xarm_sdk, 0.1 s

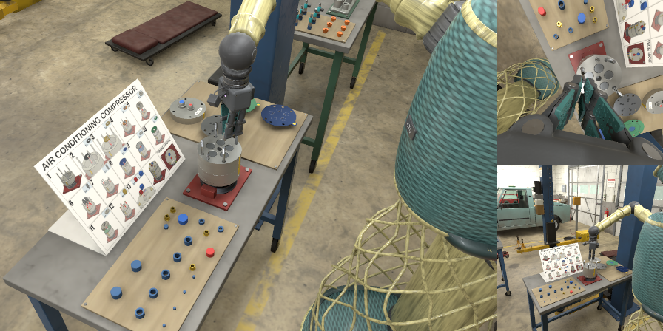R 595 -150 247, 2 1 -100, 52 -85 0, 7. Camera 567 762 991, -2 -72 -69, -100 -4 7
arm.set_servo_cartesian([594.7, -149.7, 246.7, -179.9, -1.2, 31.5])
arm.set_gripper_position(51)

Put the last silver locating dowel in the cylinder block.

arm.set_servo_cartesian([597.8, -203.3, 252.4, -179.8, -0.5, 37.5])
arm.set_gripper_position(0)
